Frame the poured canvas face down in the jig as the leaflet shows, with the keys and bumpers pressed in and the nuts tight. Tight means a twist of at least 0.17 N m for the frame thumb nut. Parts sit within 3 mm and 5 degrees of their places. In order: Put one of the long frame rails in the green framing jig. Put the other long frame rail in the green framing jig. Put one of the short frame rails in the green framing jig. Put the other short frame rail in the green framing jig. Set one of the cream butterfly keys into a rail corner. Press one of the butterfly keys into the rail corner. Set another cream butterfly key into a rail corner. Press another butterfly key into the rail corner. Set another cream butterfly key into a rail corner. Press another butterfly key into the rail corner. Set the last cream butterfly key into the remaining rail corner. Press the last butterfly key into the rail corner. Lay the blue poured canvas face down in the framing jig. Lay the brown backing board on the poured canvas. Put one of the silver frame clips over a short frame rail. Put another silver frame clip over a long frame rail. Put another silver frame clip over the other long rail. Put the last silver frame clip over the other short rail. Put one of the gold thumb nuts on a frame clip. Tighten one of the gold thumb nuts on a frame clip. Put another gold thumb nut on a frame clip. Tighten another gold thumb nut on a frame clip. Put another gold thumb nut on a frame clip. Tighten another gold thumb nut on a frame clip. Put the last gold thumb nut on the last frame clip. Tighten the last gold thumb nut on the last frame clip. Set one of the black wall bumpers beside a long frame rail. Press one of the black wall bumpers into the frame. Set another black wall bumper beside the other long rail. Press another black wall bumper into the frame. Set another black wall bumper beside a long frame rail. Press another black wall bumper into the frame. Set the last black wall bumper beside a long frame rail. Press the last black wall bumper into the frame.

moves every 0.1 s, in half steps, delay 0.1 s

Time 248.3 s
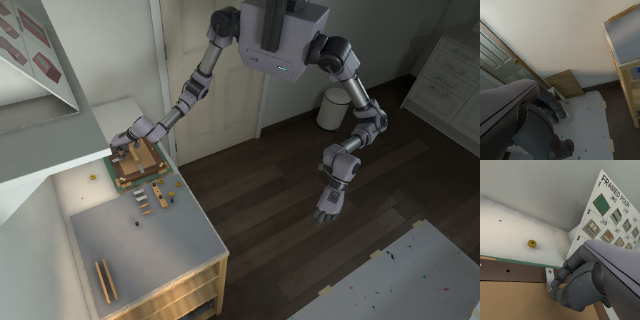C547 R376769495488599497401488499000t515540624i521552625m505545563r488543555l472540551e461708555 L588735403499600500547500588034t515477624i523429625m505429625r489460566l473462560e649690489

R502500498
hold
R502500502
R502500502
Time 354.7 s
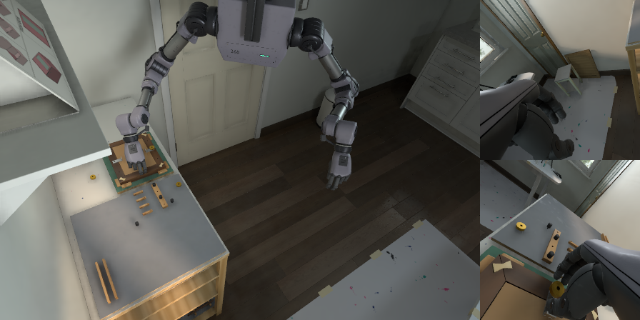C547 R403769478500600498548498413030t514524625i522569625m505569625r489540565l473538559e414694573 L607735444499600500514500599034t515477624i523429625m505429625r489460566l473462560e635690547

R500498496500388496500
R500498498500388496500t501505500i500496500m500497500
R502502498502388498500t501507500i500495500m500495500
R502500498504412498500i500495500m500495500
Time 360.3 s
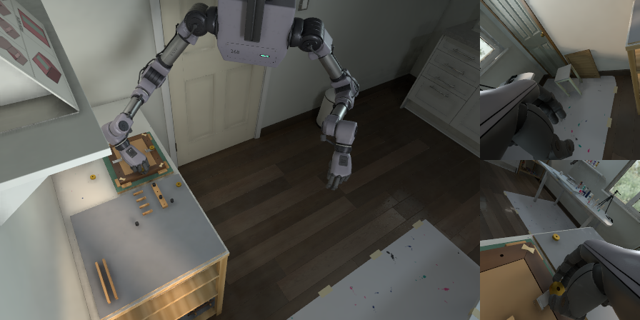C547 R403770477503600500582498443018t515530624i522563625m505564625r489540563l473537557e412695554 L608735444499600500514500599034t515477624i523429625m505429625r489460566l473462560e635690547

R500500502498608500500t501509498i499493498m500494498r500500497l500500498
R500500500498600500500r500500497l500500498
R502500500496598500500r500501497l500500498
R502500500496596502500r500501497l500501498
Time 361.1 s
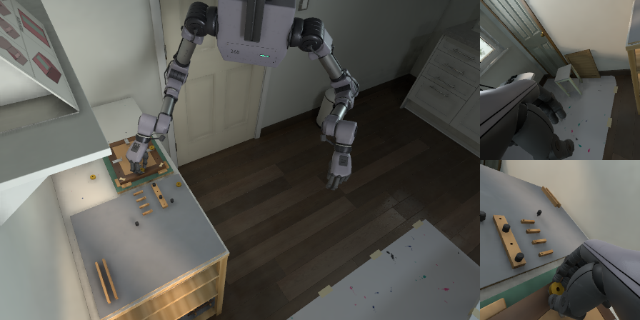C547 R404770477501600497457498410017t515530624i522562625m505563625r488541557l473538552e435705577 L608735444499600500514500599034t515477624i523429625m505429625r489460566l473462560e635690547

R500500498500610504500
R500500498500610504500t501510497i500495498r500501499l500501499
R500500498502610502500
R500500498502612502500
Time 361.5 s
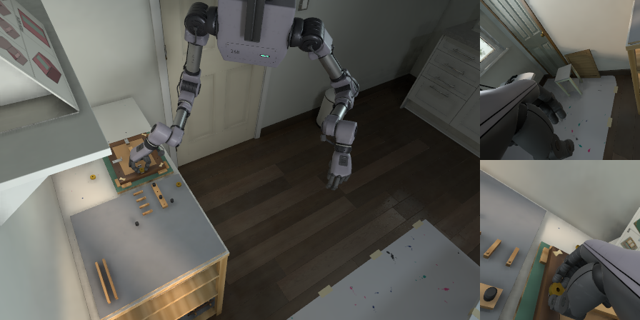C547 R403770477498600498402497480017t514530624i522562625m505563625r488542556l472540551e452712564 L608735444499600500514500599034t515477624i523429625m505429625r489460566l473462560e635690547

R500500498502610502500
R500498500502568502500t501506499i500497500m500497499
R502496500502484500500t500501500i500499500m500499500
R502496502502418500500t501500500i500501500m500501500
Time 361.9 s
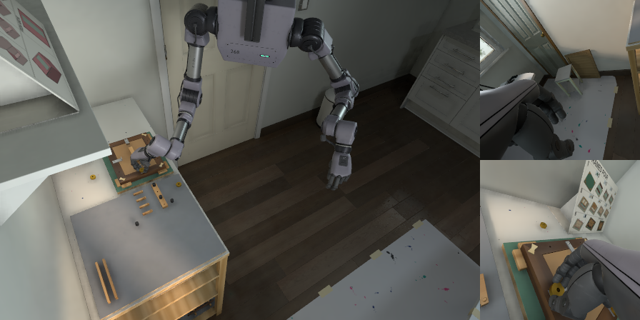C547 R403769476497600500407497536018t513530624i522562625m505563625r488543556l472540551e455712544 L608735444499600500514501599034t515477624i523429625m505429625r489460566l473462560e635690547

R500496502500394500500t500499500
R500496500500388500500i500501500m500501500
R498496502500390500500t499499500i500501500m500501500
R500496502498388500500t500497500i500504500m500503500
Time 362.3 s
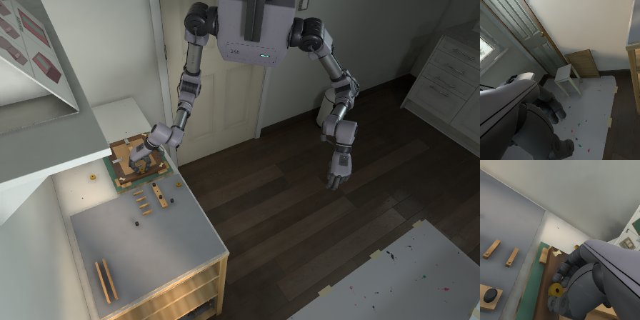C547 R404769477498600499408498461021t514528624i522564625m505564625r488543556l472540551e452712562 L608735444499600500514500599034t515477624i523429625m505429625r489460566l473462560e635690547

R500498502498390500500i500503500m500503500
R498498502498392498500
R498498502498396498500i500502500m500502500r500498504l500499503
R498498502498400498500r500497506l500499504
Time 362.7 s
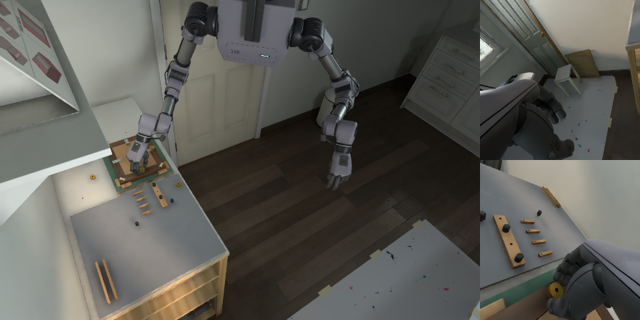C547 R403769477499600498465497406027t514525624i522567625m505567625r488543556l472540551e435705577 L608735444499600500514500599034t515477624i523429625m505429625r489460566l473462560e635690547

R500500500500400498500t501500500r500498508l500499504
R496500500500404498500i500501500l500499505
R498498500500402498500r500500504
R498498500502396496500l500499503
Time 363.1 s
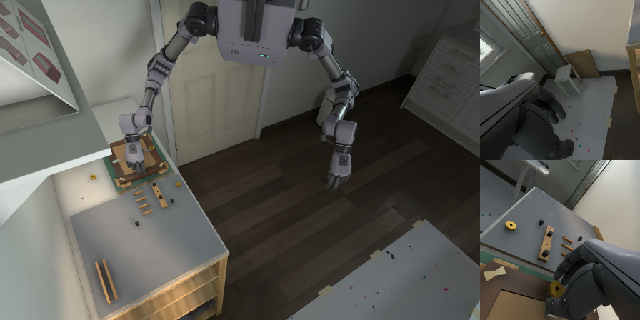C547 R403769477500600498536498407029t515525624i522568625m505568625r489540564l473538557e416695575 L608735444499600500514500599034t515477624i523429625m505429625r489460566l473462560e635690547

R500498496502392496500
R500498496500390496500t500501500m500499500
R502500498500388498500t500505500i500496500m500496500
R500502498502392498500m500495500
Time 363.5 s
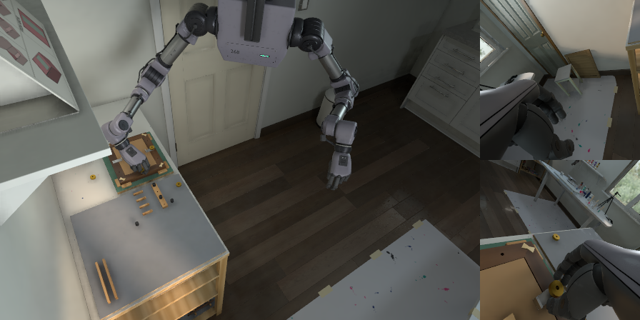C547 R403769477502600499592497461028t515525624i522569625m505568625r489540566l473538559e412695555 L608735444499600500514500599034t515477624i523429625m505429625r489460566l473462560e635690547

R502500498504426498500t500505500i500496500m500495500
R502498500504468498500t500504500i500501500m500501500
R500498504t500502500i500499500m500500499
R500498502502498500500t501506498i500497499m500497499r500500499l500500499
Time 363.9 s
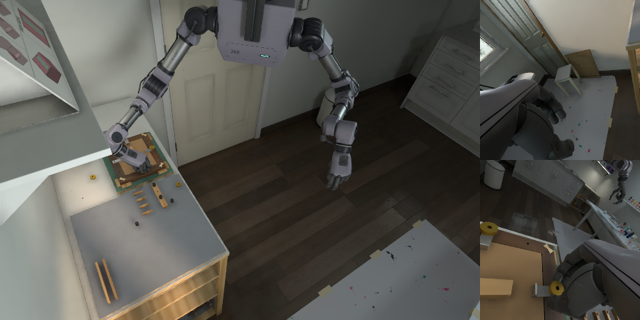C547 R403770477504600501600496504021t515530625i522566625m505565625r489540566l473538559e417697537 L607735444499600500514500599034t515477624i523429625m505429625r489460566l473462560e635690547

Rt501510497i500494499m500494498r500500497l500500497
R502500500500504500500
R502500500500538502500t501511497i500495499m500494498r500500497l500500498
R502502500500580502500t501509498i500496499m500495499r500500497l500500498
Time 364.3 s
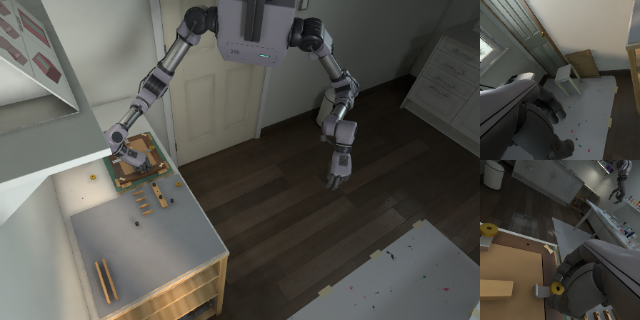C547 R403770477503600501600497500018t515531624i522563625m505563625r489540563l473538556e417697537 L608735444499600500514500599034t515477624i523429625m505429625r489460566l473462560e635690547

R504502502498604500500t501510497l500500498
R502500500498608500500t501511497i500496499r500500497l500500498
R502502502498612500500m500495498l500501498
R502502502498606500500r500501497l500501498
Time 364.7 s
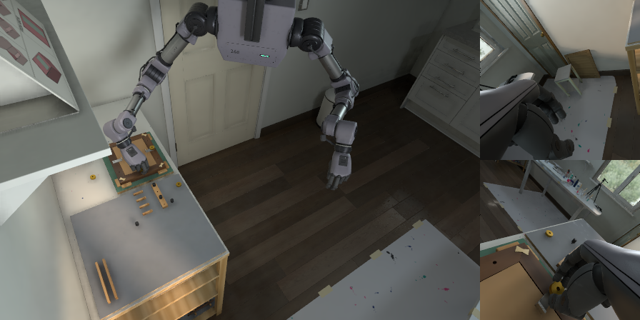C547 R403770477502600500573499431017t515531624i522563625m505563625r489540559l473538554e411695559 L608735444499600500514500599034t515477624i523429625m505429625r489460566l473462560e635690547

R502502502496604500500
R504500500496600500500
R504500498496598500500t501510497m500494498r500501499l500501499
R502500498498598502500
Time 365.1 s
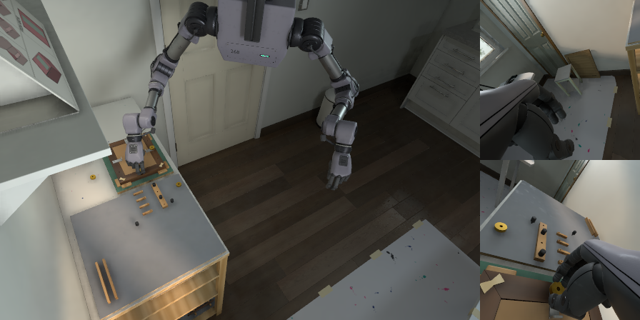C547 R404770477501600498506498400017t515531624i522563625m505564625r488541557l473539552e419697576 L608735444499600500514500599034t515477624i523429625m505429625r489460566l473462560e635690547

R502500498500602502500
R502502498500606502500r500501499l500501499
R500502496500612504500
R500500496500612504500
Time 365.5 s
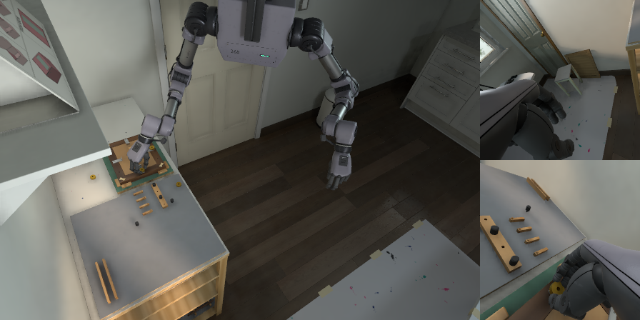C547 R404770477500600497435498424017t515531624i522563625m505564625r488542556l472540551e439707576 L608735444499600500514500599034t515477624i523429625m505429625r489460566l473462560e635690547

R500500498500610502500
R498500498502612502500
R498500500502610502500
R500500500502610502500
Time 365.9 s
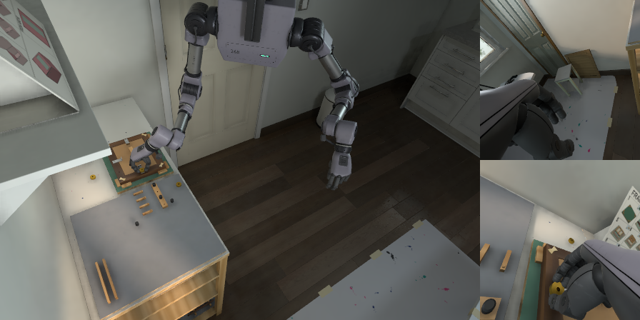C547 R404770477498600498400498496017t515531624i522563625m505563625r488543556l472540551e454713559 L608735444499600500514500599034t515477624i523429625m505429625r489460566l473462560e635690547

R500500500504584502500t501507498i500498499m500496498
R502498500504500502500t500502500i500499500m500499500
R502498502502428500500t500499500i500501500m500501500
R503496506502396500500
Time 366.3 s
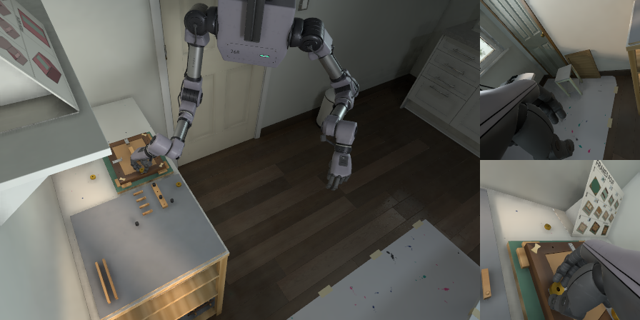C547 R404769476497600500403497524019t515530624i522564625m505564625r488543556l472540551e456713545 L608735444499600500514501599034t515477624i523429625m505429625r489460566l473462560e635690547

R500494504500390500500t499499500i500501500m500501500
R500496502498388500500t500499500m500501500
R500498500498390500500t500497500i500503500m500504500
R500498500498388500500t500497500
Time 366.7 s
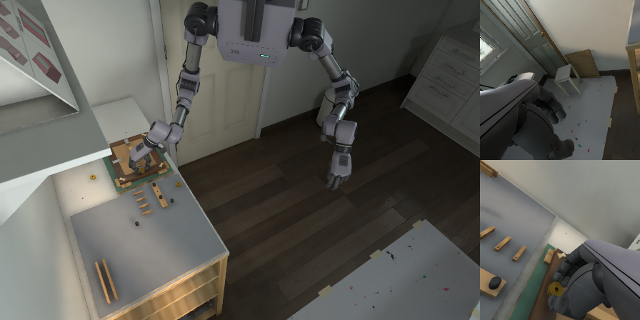C547 R404769477498600499415497447022t515529624i522565625m505566625r488543556l472540551e450712566 L608735444499600500514500599034t515477624i523429625m505429625r489460566l473462560e635690547

R498498502498390500500t500497500r500499503l500499503
R498498502498396498500r500499505l501498505
R498498500500398498500r500499505l501498506
R498498500500402498500r500499506l500499505
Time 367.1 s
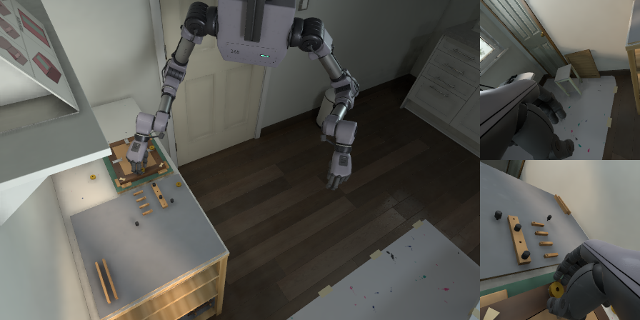C547 R404769477499600497479497402028t515526624i522568625m505569625r488542559l473538555e432703578 L608735444499600500514500599034t515477624i523429625m505429625r489460566l473462560e635690547

R498498502500402498500r500499505
R496498502500402498500r500499504l500500502
R496498498500398498500
R498498496500392496500
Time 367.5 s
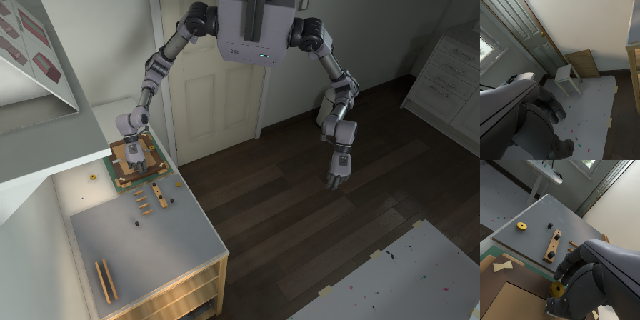C547 R404769478500600498550498413028t515525624i522568625m505569625r489540565l473538559e414694573 L608735444499600500514500599034t515477624i523429625m505429625r489460566l473462560e635690547

R500498496500390496500
R500500498502388498500t500504500i500496500m500496500
R500502498502390498500t500505500i500495500m500495500
R502500498502418498500i500495500m500495500
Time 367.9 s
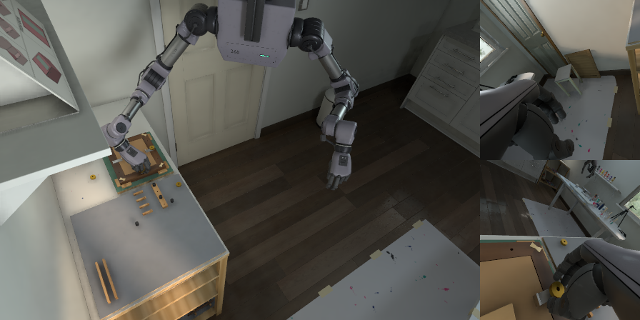C547 R403770477502600499597498476024t515527624i522566625m505567625r489540566l473538559e413696551 L608735444499600500514500599034t515477624i523429625m505429625r489460566l473462560e635690547

R502498498504460498500t500504500i500495500m500495500
R500498500504490500500t500499500i499495500m500495500
Rt500501500i500499500m500499500
R500500500t501506499i500497499m500498499
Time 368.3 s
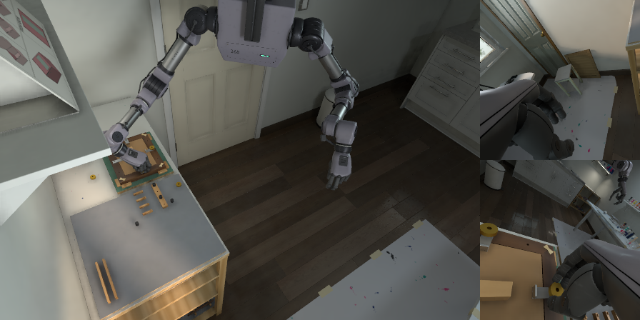C547 R404769477504600500600496504019t515528625i522563626m505562626r489540566l473538559e417697537 L608735444499600500514500599034t515477624i523429625m505429625r489460566l473462560e635690547

R500500500500504500500t501512497i500496498m500497498r500500497l500500498
R498502500500540500500t501514496i500494498m500495498
R498502502500584502500r500500497l500500497
R498502502500606500500i499492498m500495498r500500497
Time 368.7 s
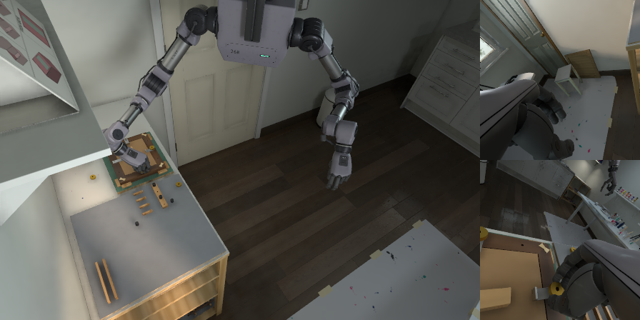C547 R403770477503600500598497483017t515530624i522563626m505562625r489540563l473538557e416697541 L608735444499600500514500599034t515477624i523429625m505429625r489460566l473462560e635690547

R500502502498608500500m500494498l500500498
R500502502498606500500r500500497l500500498
R500502502498606500500
R500502502498604500500r500501497l500501498
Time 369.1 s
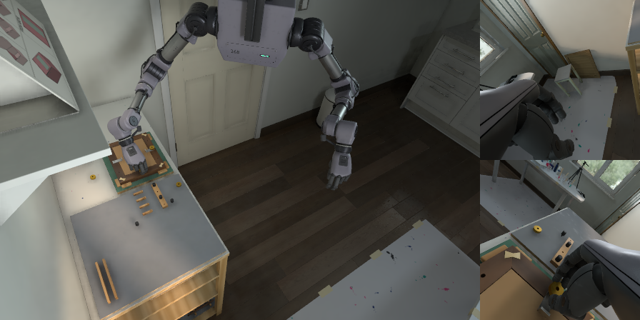C547 R403770477502600499556498417017t514531624i522563626m505562625r489540560l473538555e411694565 L608735444499600500514500599034t515477624i523429625m505429625r489460566l473462560e635690547

R502500502498598500500
R502500500498598500500t502511497r500501498l500501498
R502502498498600502500
R502502498498600504500
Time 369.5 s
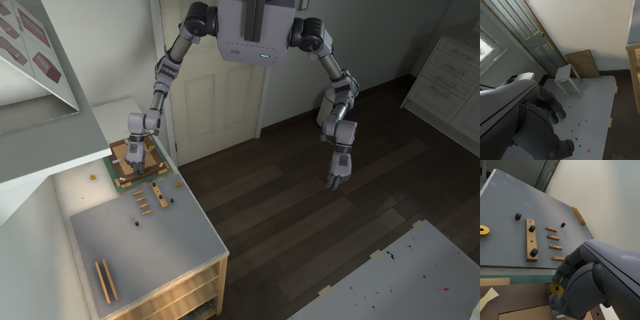C547 R403770477501600498485498401017t514530624i522563626m505561625r488541557l473539552e424700578 L608735444499600500514500599034t515477624i523429625m505429625r489460566l473462560e635690547

R502502498500604502500t502512497r500502499l500501499
R502502498500608502500
R500500498500610502500
R500500498500612502500
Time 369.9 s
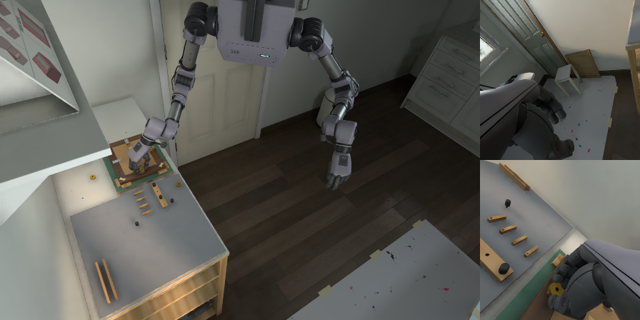C547 R403770477499600497420498440017t514530624i522562626m505561625r488543556l472540551e444709572 L608735444499600500514500599034t515477624i523429625m505429625r489460566l473462560e635690547

R500502498502612502500
R500500498502612502500
R500500498502612502500
R500500498504576502500t501508498i500496499m500498499
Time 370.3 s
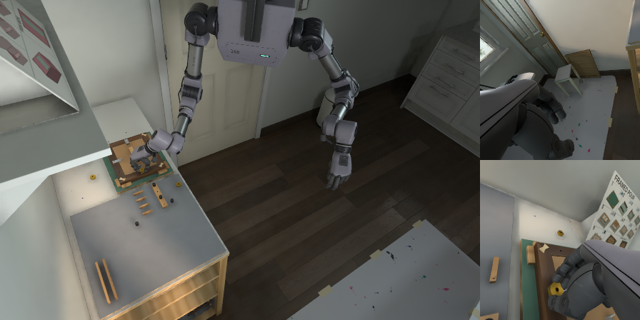C547 R403770477498600499402498518017t514529624i522562626m505561625r488543556l472540551e455713553 L608735444499600500514501599034t515477624i523429625m505429625r489460566l473462560e635690547

R500498498504494502500t500501500i500499500m500499500
R500496500502424502500t501500500i500501500m500500499
R500496502500394500500t501499500m500500499
R502496500500388500500i500501500m500501500
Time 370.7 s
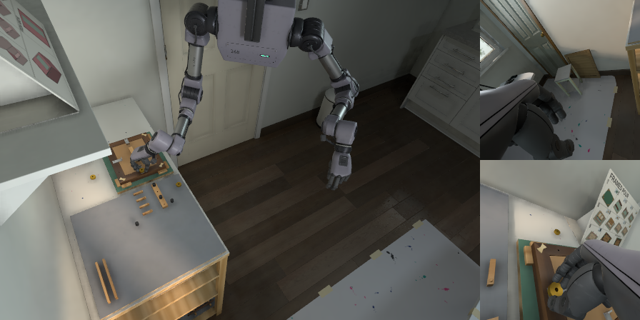C547 R403769477497600500400497503019t515528625i522564626m505561625r488543556l472540551e455713551 L608735444499600500514500599034t515477624i523429625m505429625r489460566l473462560e635690547

R502496500498388500500t500499500m500502501
R502498502498390500500t500496500i500504500m500504501
R500498504498388498500t500495500i501505500m500507500r500498504l500499503
R500498502498390498500t500497500r500499505l500499504
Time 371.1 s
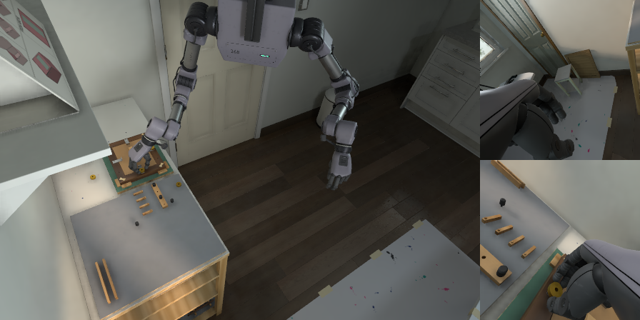C547 R404769477498600498430497429025t515525625i522566626m505565626r488543556l472540551e446710571 L608735444499600500514500599034t515477624i523429625m505429625r489460566l473462560e635690547

R498498500498394498500t500501500m500503500r500499505l500499505
R496498500500400498500t500501500r500499505l500499504
R496498502500400498500t500501500m500499500r500499505l500499504
R498500502500402498500r500499504
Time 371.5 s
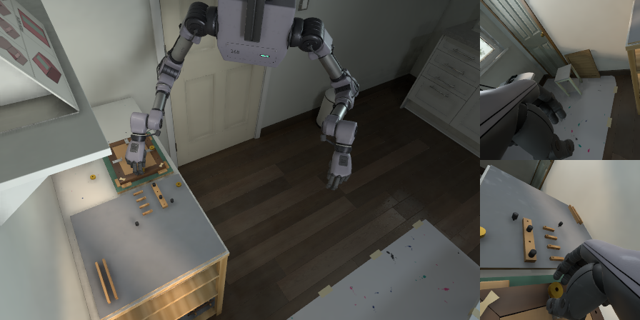C547 R404769477500600498500498400030t515524625i522569626m505570626r489541563l473538557e426700578 L608735444499600500514500599034t515477624i523429625m505429625r489460566l473462560e635690547

R498500500500402498500
R498498498500398498500
R498496496500392498500
R500500498502390496500t500502500i500497500m500499500
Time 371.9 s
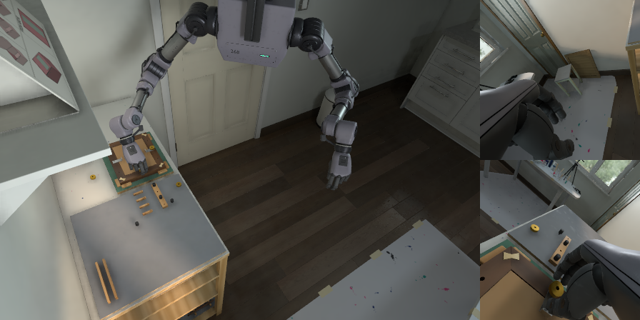C547 R403769477501600498567498426029t515525625i522569626m505569626r489540566l473538559e411693568 L607735444499600500514500599034t515477624i523429625m505429625r489460566l473462560e635690547

R500502498502388496500t500505500i499493500m500495500
R500502496502390498500t500506500i499493500m500494500
R502500498502422498500t500505500i499492499m500494500
R502498500504464500500t500505500i500497499m500499500
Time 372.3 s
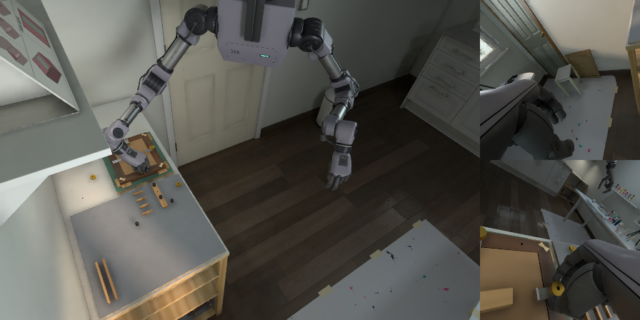C547 R403770477503600499600497496020t515529625i522565627m505564626r489540566l473538559e415696543 L608735444499600500514500599034t515477624i523429625m505429625r489460566l473462560e635690547

Rt500504499i500495499m500499499
Rt501508497i499493498m500497498r500500498l500500499
Rt502511496i499490497m500494497r500500497l500500497
R500500500500532500500t502512496r500500497
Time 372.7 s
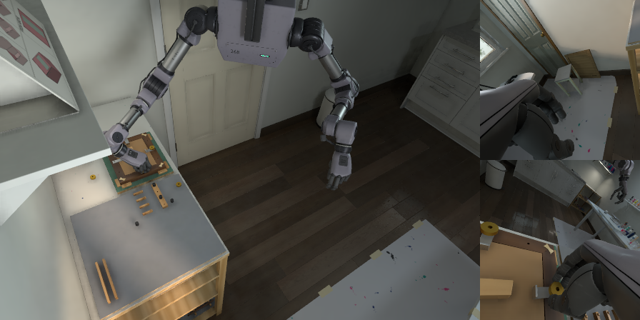C547 R403770477503600500600497504018t515530624i522563626m505563625r489540565l473538559e417697537 L608735444499600500514500599034t515477624i523429625m505429625r489460566l473462560e635690547

R500498502500578498500r500500497l500500498
R498498504500602498500m500497499r500500497l500500498
R500500502500610498500r500500497l500500498
R502500502500610500500t502511497m500496499r500501497l500500498
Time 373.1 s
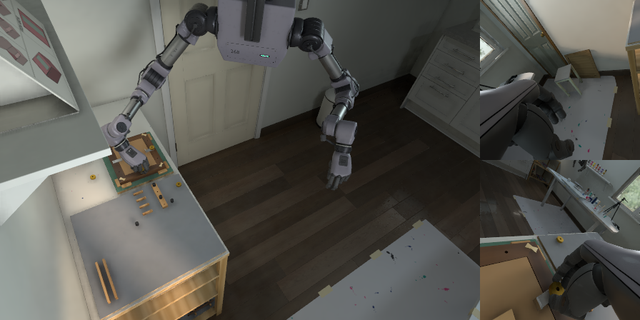C547 R403770477503600500587497450017t514531624i522563626m505562625r489540561l473538555e412696552 L608735444499600500514500599034t515477624i523429625m505429625r489460566l473462560e635690547

R502500502498606500500
R502500502496602500500r500501497l500501498
R502498502496598500500
R504498500498598500500
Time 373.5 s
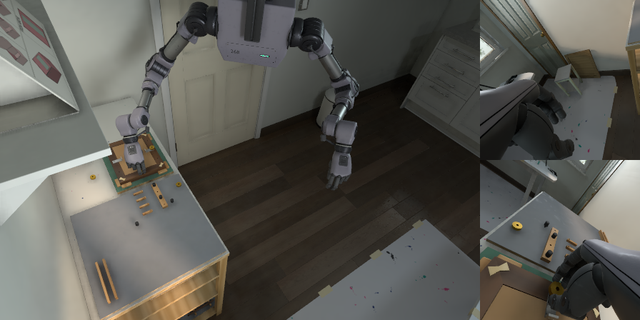C547 R403770477502600498527497404017t514531624i522563626m505562625r488542557l473539553e414695573 L608735444499600500514500599034t515477624i523429625m505429625r489460566l473462560e635690547

R502498500498598500500t503511497r500501499l500501498
R502498498498598502500
R502498498498602502500
R502498496500608502500
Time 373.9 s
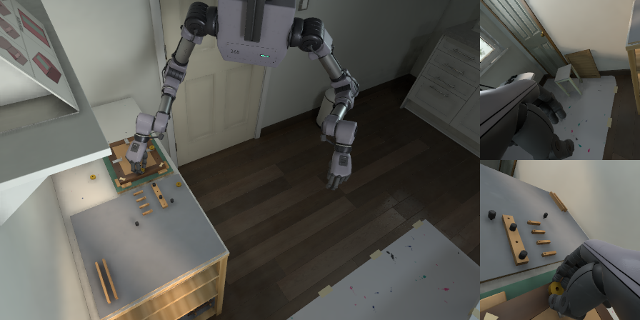C547 R403770477500600497457497410017t514531624i522563626m505562625r488543556l472540551e432704578 L608735444499600500514500599034t515477624i523429625m505429625r489460566l473462560e635690547

R502500496500612504500
R500500496500612504500
R500498498500612502500
R500498498500612502500
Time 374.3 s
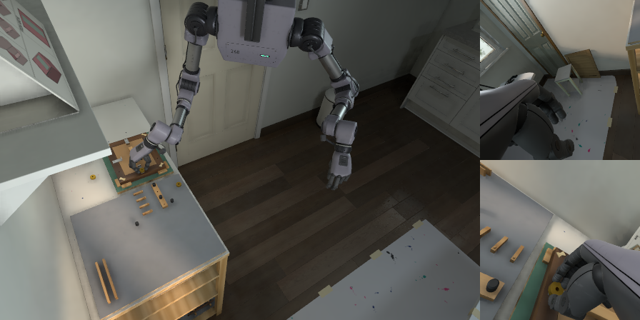C547 R403770477498600498405497470017t515530624i522563626m505561625r488543556l472540551e450712566 L608735444499600500514500599034t515477624i523429625m505429625r489460566l473462560e635690547

R500498498502610502500
R500498498502600502500t502509498i499493498m500498499
R500496498502528502500t501504499i500497499m500499499
R500496498502446500500t501500500i500501500m500501500
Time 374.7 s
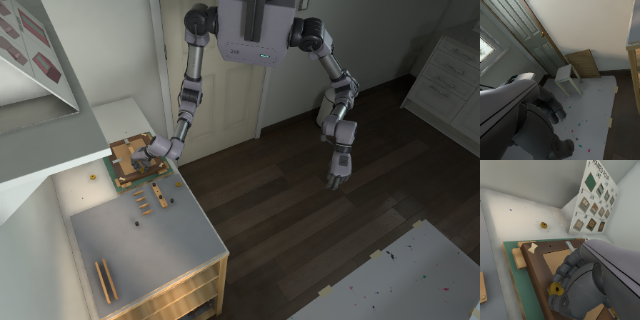C547 R403770477496600500409497540017t514530624i522563626m505562625r488543556l472540551e455713545 L608735444499600500514501599034t515477624i523429625m505429625r489460566l473462560e635690547

R500496502502400500500t501500500
R500494500500390500500t499499500i500501500m500501500
R502494500498388500500m500501500
R500496502498388500500t499498500i500503500m500503500
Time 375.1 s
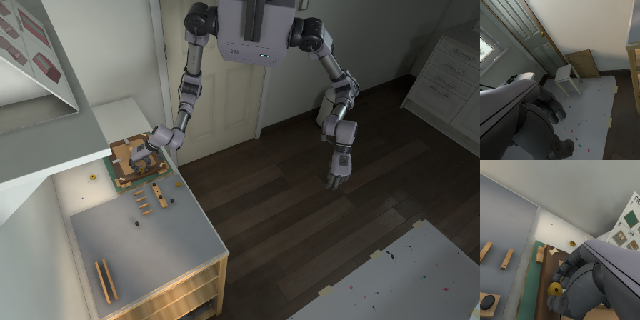C547 R404769477497600499404497471021t515528624i522565626m505563625r488543556l472540551e454713560 L608735444499600500514500599034t515477624i523429625m505429625r489460566l473462560e635690547

R500496504498388500500t500495500i501505500m500505500r500499502l500499502
R500498502498392498500t500496500r500499505l500499504
R500498502498394498500t500499500i500502499m500503500r500499506l501498505
R498498502498400498500r500499506l500499505
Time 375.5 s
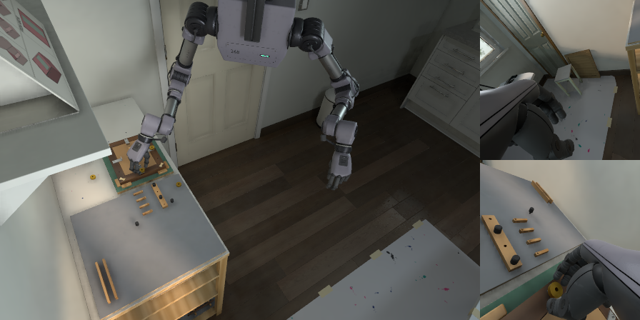C547 R404769477499600497457497410029t515524624i522569626m505568625r488541559l473539554e438706577 L608735444499600500514500599034t515477624i523429625m505429625r489460566l473462560e635690547

R498498500500404498500r500499505l500499504
R498500500500404498500l500500503
R498498498500402496500
R498498500502402496500r500500501
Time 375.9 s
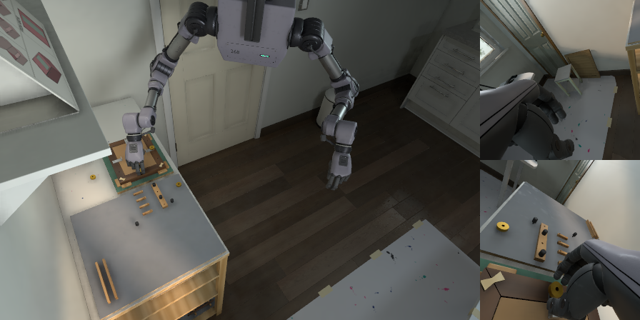C547 R404769478500600497527497404029t515525624i522569625m505569625r489540565l473537559e418696577 L608735444499600500514500599034t515477624i523429625m505429625r489460566l473462560e635690547

R498496498500400498500
R500498498500394496500
R500500498502390496500t500502500i500499500m500499500
R500500496502390498500t500505500i500496500m500496500
